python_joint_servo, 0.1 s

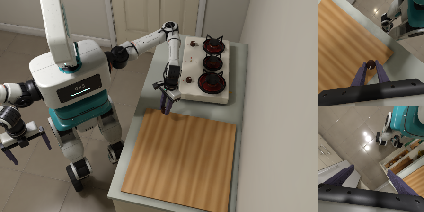R joints -6 130 30 117 -45 89 -141, 330 -292 283, 0 0 -100, 0 100 0, 128. L joints 68 98 -63 130 -76 86 -52, 299 360 108, 2 -18 -98, -100 -10 -1, 33. Torso joints 355. Base. Camera 1138 -163 1452, -52 30 -80, 50 87 0
right.servo_j([-0.105, 2.274, 0.529, 2.034, -0.785, 1.545, -2.456])
right.gripper.move(0.128)
left.servo_j([1.186, 1.714, -1.092, 2.265, -1.327, 1.493, -0.909])
left.gripper.move(0.033)
torso.move(0.355)
base.move(0.000, 0.000, 0.000)

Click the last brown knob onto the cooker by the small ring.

right.servo_j([-0.105, 2.275, 0.530, 2.035, -0.786, 1.544, -2.455])
left.servo_j([1.261, 1.885, -1.174, 2.249, -1.274, 1.513, -1.125])
left.gripper.move(0.022)
